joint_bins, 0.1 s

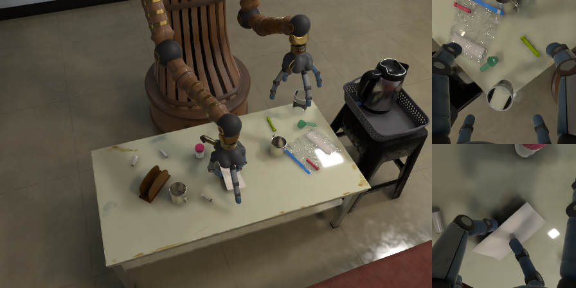R joints -6 31 -13 61 6 -91 -70, 744 -83 28, 1 0 -100, 4 100 0, 39, tips 0 -30 179, 146 0 158, 0 29 178, -146 0 157. L joints 6 -5 2 127 0 -108 83, 520 300 165, 24 3 -97, 1 -100 -3, 195, tips 0 110 179, 110 0 179, 0 -110 179, -110 0 179. Torso joints 140. Camera 1488 -378 1240, -58 19 -79, 30 95 1

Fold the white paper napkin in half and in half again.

129 128 128 134 128 122 128 55 128 128 128 128 128 128 128 128 128 128 128 128 128 128 128 128 128 128 128 255 128 128 128 128 128 128 128 128 128 128 128 128 128
